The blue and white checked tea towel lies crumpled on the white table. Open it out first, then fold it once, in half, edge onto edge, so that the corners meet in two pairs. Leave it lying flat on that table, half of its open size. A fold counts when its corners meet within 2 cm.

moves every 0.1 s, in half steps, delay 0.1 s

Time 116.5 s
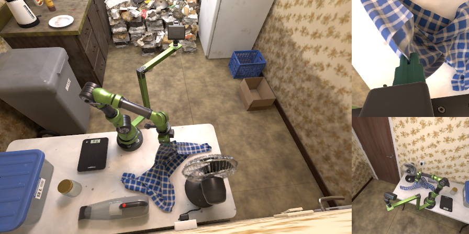C557 R496714348515599492492493401002e415640370

R524414513482468481500e465510503
R525412511482468481500
R524412513482466481500
R522418513484470484500
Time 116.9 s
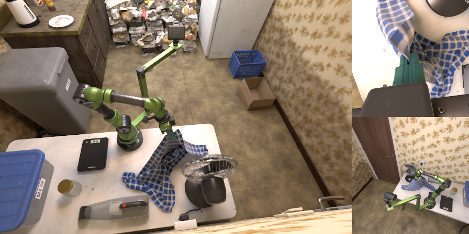C557 R501696351531594485514480403002e407642369

R515448508489482488500
R506480503497492495500
hold
hold
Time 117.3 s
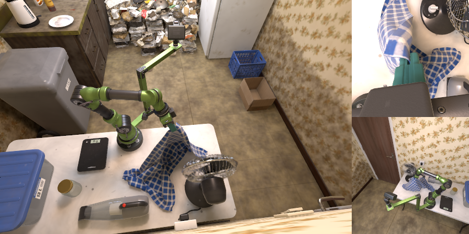C557 R503686353539591484524473407002e404643368

hold
hold
hold
hold
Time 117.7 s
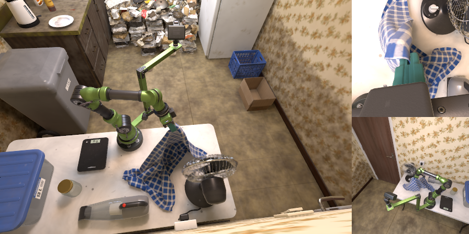C557 R503687353539591484524473407002e404643368

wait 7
R511466506495496491500
R523432511492492485500
R526416514490490483500e502498512
R526418514491488481500
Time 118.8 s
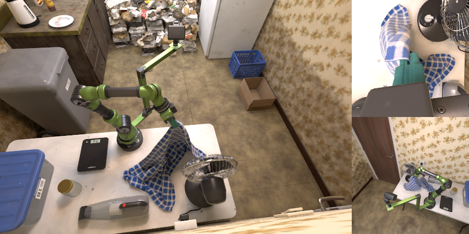C557 R507675355547586482525467409002e404643369

R526416514491488481500
R524422513492490483500
R515452508495494489500
R506484503
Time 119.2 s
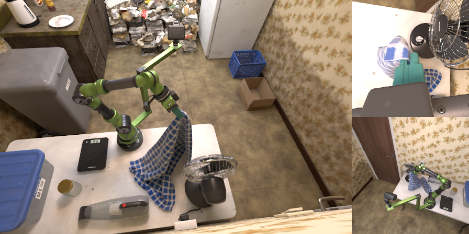C557 R511661357558580481527460413002e405643370

hold
R500500500
hold
hold
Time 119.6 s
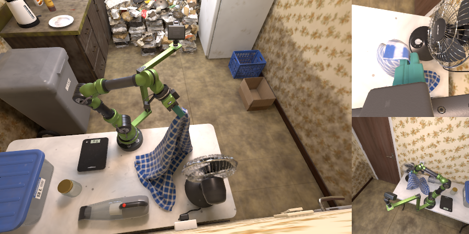C557 R512660357558579481527459413002e406642370

hold
hold
hold
hold
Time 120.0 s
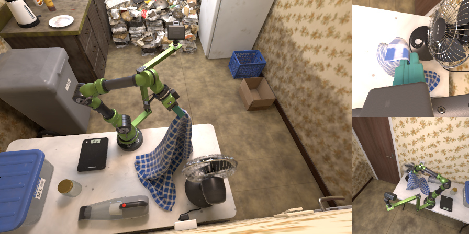C557 R512660357558579481527459413002e406642370

hold
hold
hold
hold
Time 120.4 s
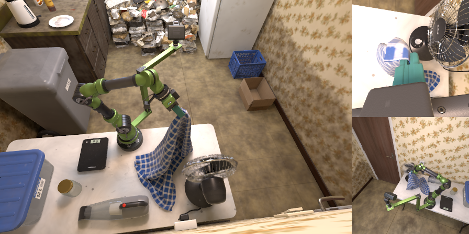C557 R512660357558579481527459413002e406642370

hold
hold
hold
hold
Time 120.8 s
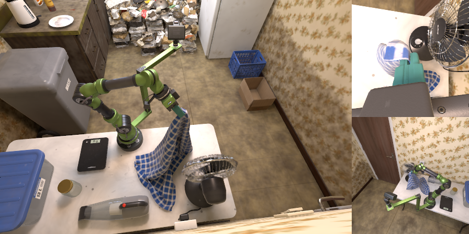C557 R512660357558579481527459413002e406642370

hold
hold
hold
hold
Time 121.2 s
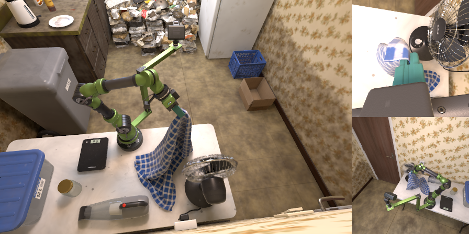C557 R512660357558579481527459413002e406642370

hold
hold
hold
hold
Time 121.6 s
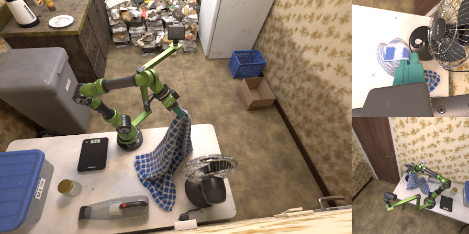C557 R512660357558579481527459413002e406642370

hold
hold
hold
hold
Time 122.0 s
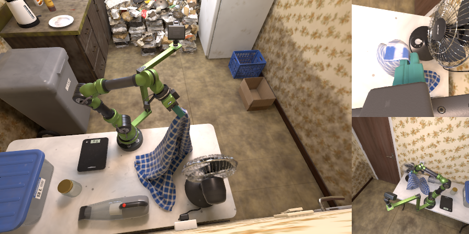C557 R512660357558579481527459413002e406642370

hold
hold
hold
hold
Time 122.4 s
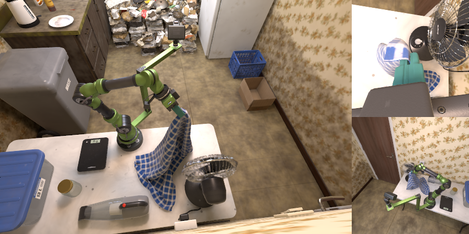C557 R512660357558579481527459413002e406642370

hold
hold
R499504504
R498522528506500503500
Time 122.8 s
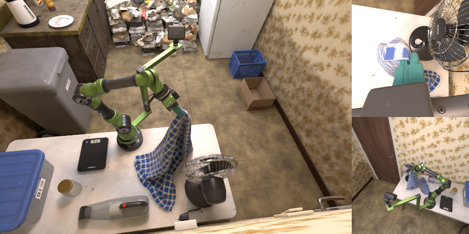C557 R512660357558579481527459413002e406642370

R495542554511500508500
R493552566515500510500
R493554568517500510500
R495556568517500508500
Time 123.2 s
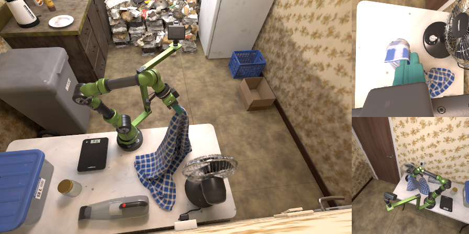C557 R510670370553584489529470409002e405643370

R495554568515498508500
R493554568515498510500e505498511
R493554570517500510500
R495554568517500510500
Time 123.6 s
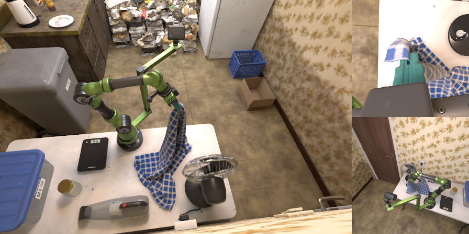C557 R509682384547588498531482407002e406642372

R495550564515500508500
R497530540509500505500
R498510514
hold
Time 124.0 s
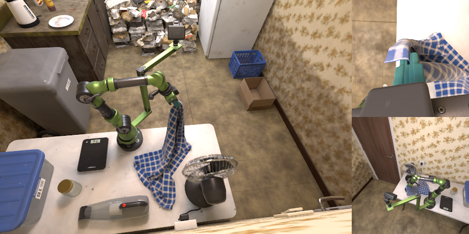C557 R508689393544590505531490406002e408642372

hold
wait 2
R500500500502500500500
hold
hold
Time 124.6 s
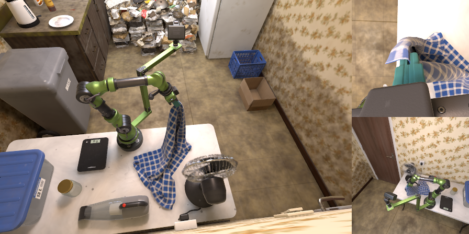C557 R508689393544590505531490406002e408642372

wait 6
R500516528501500506500
R502532557502502512500
R502540571504502515500
R502538571504502515500
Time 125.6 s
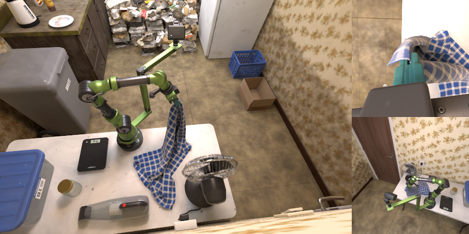C557 R509692399540592505531492405002e412641373

R503538569504502515500
R503538569506502515500
R503538569506502515500
R501536565504502515500
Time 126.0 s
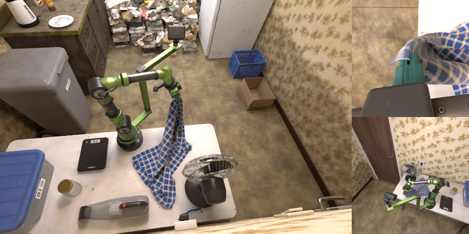C557 R509702416528596508530499405002e425638377

R501522540
R500508514502500502500
R500500502
hold
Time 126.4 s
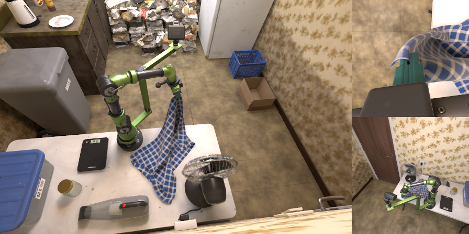C557 R509706423523597509529502404002e430638379

hold
hold
hold
hold
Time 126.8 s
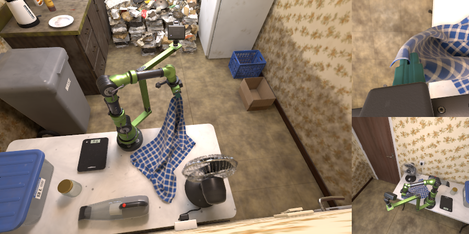C557 R509706423523597509529502404002e430638379

hold
R484520470505516509500
R468538439512530518500
R461548428513534520500
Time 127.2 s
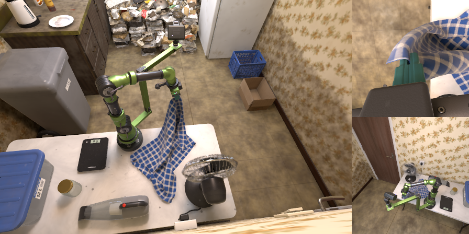C557 R507709419520598510522505402002e429638378

R463548430512534518500
R463550430512534516500
R465552431514534514500
R467554433514532512500
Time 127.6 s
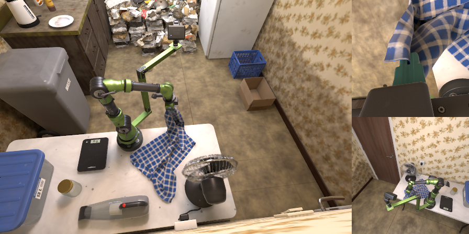C557 R499719404511598516496517401002e422639376

R467554433514532512500
R467554435515530510500
R468556437513530510500
R470556439513526510500
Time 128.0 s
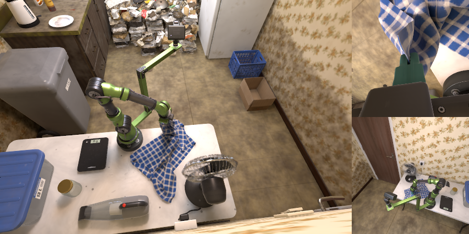C557 R491732388507596526469527409002e419639376

R472554442513524510500
R475552446511520510500
R475552450509518509500
R476552452509518509500
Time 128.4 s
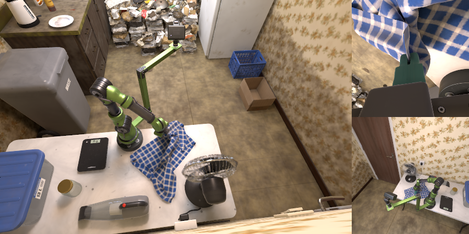C557 R486742378505594533455532417002e425638375

R476554452509518509500
R476554452509516509500
R476554454509516509500
R476554454509516509500
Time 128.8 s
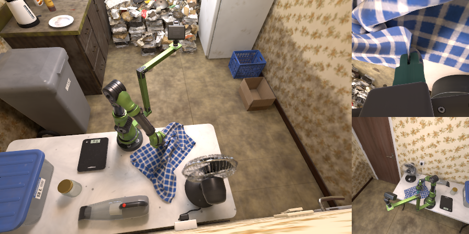C557 R481754368504592540443534426002e439639373

R478550457509516509500
R486530472
R495510489
hold
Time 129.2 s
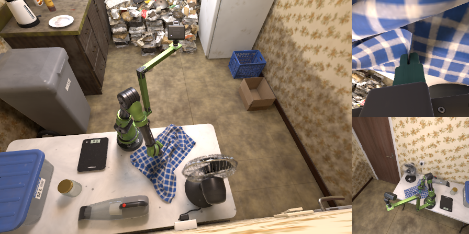C557 R477762360503590544435535433002e454643366

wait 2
R498500498500500500528
R497494494500500500536
R496458481
R500422474500502502539
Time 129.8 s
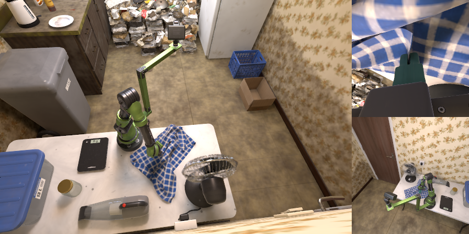C557 R477762360503590544435535432002e454643366

R509412477493510505500
R518420484487516508529
R528426490482522512500
R533426492478524513500
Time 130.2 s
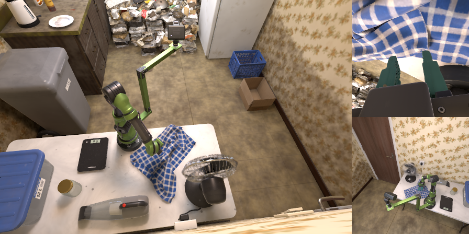C557 R479745355503592539430529435042e437639372

R537426495478526515500
R537426497478526515500
R537426497478526513500
R535432497478524511503
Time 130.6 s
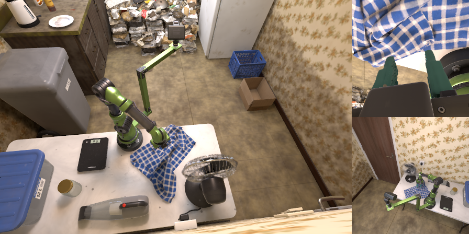C557 R486729354498597523417511446043e427638375

R521458497487514508500
R508486499
hold
R500500500
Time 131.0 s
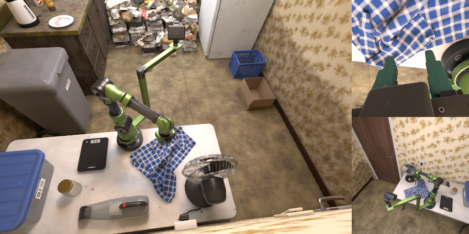C557 R491720353495599513411501455046e427638376

hold
hold
hold
R525532509496486497500
R550562521493472495497
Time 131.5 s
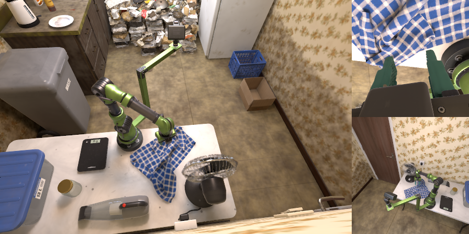C557 R491720353495599513411501454046e427638376

R559576526493466495500
R559574524493464493500
R559574524493464493500
R561574525493464493500
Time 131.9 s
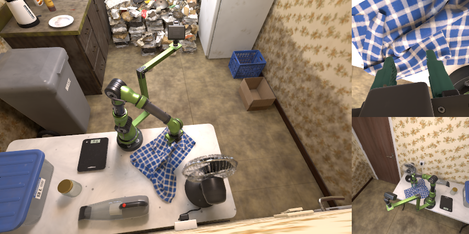C557 R505738359496600505428501431043e444639375

R561574525493464493500
R557570524493466493500
R536544515495478493500
R515516506
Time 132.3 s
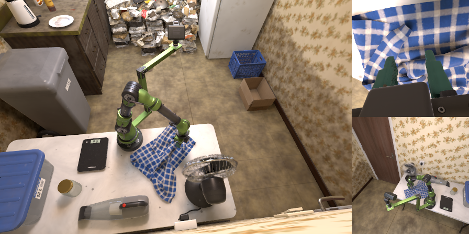C557 R516751363499600500445500417043e458643375

R502502500500498498497
R500500500500500500500
hold
hold
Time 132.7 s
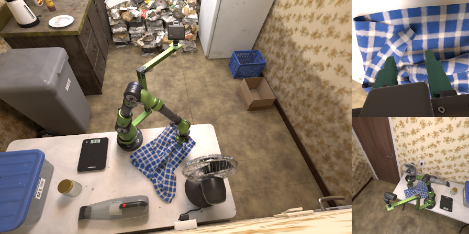C557 R516751363500600500445500416043e458643375

hold
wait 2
R503514496500522500500
R507528491500546500500
R510536489500554500500
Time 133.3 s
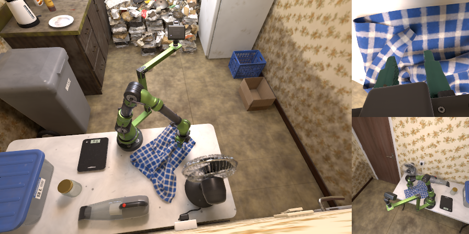C557 R517753363500600500437500423040e461645375

R509534491500554500500
R509532493500554500500
R507532493500552500500
R505536495500534500500
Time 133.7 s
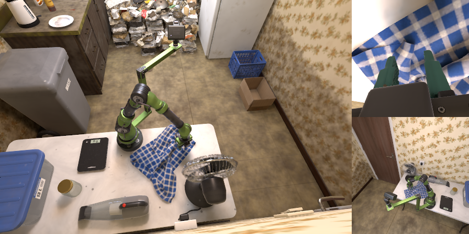C557 R519760361500600500414500450040e466647376

R503538496
R502532498
R500524500500498500460
R500512500
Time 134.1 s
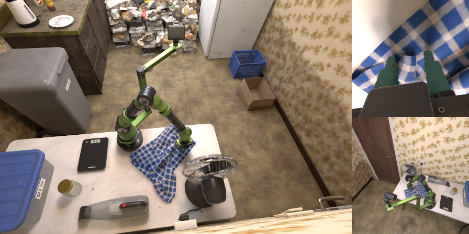C557 R519767360500600500407500463040e472650376

hold
hold
hold
hold
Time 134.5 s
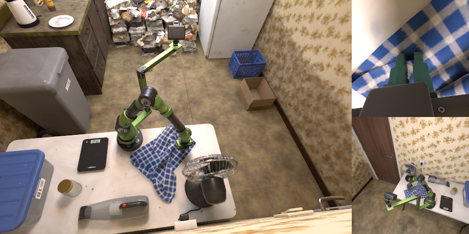C557 R520768360500600500407500463003e472651376

R500500502
R505482505
R513462510
R518448513
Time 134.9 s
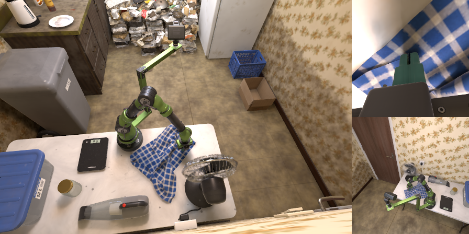C557 R520767361500600500407500463003e472650376

R516450512
R511468506
R504490503
hold
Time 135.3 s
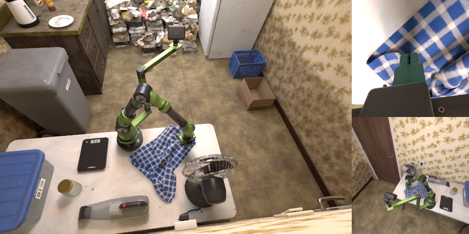C557 R523757363500600500407500463003e467648377

hold
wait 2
R520470515500492500500
R543440528500482500500
R554430536500476500500
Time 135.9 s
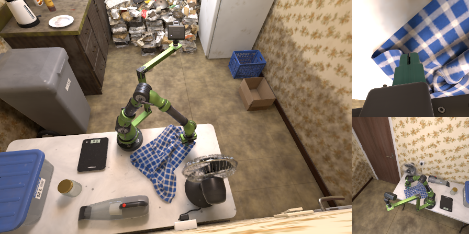C557 R526753365500600500409500459003e467648378

R556438536500474500500
R565452539500472500500
R575468541500472500500
R581488539500472500500
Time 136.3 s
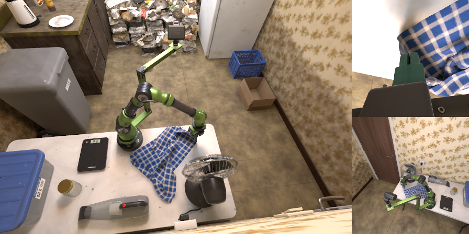C557 R541741374499600500420499440003e471650380

R582504537500472498500
R581520531501472496500
R577532529501474496500
R572542522499478492500
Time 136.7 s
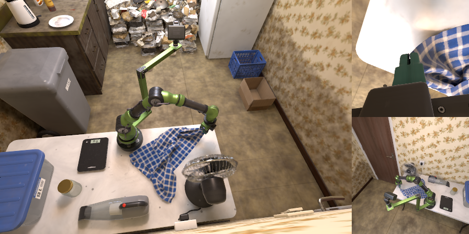C557 R556743381500600500432500427003e481658381

R564548517500482488500
R557552514500484486500
R553556511500484488500
R551558509500484488500
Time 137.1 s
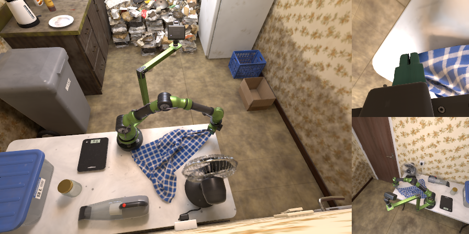C557 R571755385508600500444505417003e493671382

R548554507500486488500
R529534506499492490500
R512512504
hold
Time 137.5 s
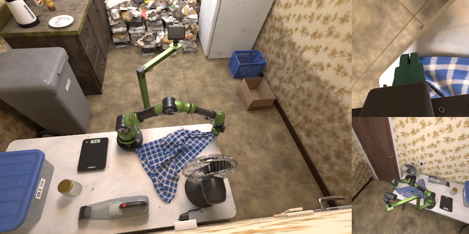C557 R577762386514599501450508414003e497677382

hold
hold
R491500495500500500540
R483494492500500500540
R480464495500500500540
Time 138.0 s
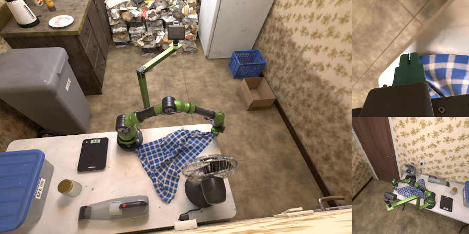C557 R576762385514599501450508414003e496674382

R476432499500500502540
R464420501499500508536
R449424503500500516500
R441428506499500520500
